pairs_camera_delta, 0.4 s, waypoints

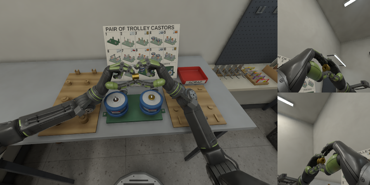R 0 -64 428, -100 5 -5, -3 -95 -32, 36, tips 15 23 123, 24 74 125, 7 73 125, -10 41 64, -22 39 58. L -27 -61 428, 100 -8 1, 7 95 31, 21, tips 15 -23 124, 24 -58 126, 7 -60 124, -10 -43 56, -22 -42 51. Base. Head 0 48. Camera 489, 0 -67 -75

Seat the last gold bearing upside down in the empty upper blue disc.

R: position x=+25 y=+0 z=+3 rotation rx=+0.0 ry=+0.3 rz=-0.1 grip=+5 thumb thumb_x=+0 thumb_y=-5 thumb_z=+2 index index_x=+0 index_y=-3 index_z=+0 middle middle_x=+0 middle_y=-1 middle_z=+0 ring ring_x=+0 ring_y=+0 ring_z=+1 little little_x=+1 little_y=+0 little_z=+1 | L: position x=+1 y=-2 z=-1 rotation rx=+0.1 ry=+0.0 rz=-0.2 grip=-15 thumb thumb_x=+1 thumb_y=-14 thumb_z=-3 index index_x=-1 index_y=+5 index_z=-2 middle middle_x=+0 middle_y=+3 middle_z=-1 ring ring_x=+1 ring_y=+1 ring_z=+0 little little_x=+0 little_y=+0 little_z=+0 | base forward=+0 left=+0 turn_left=+0.0 | head pan=+0.2 tilt=-0.1
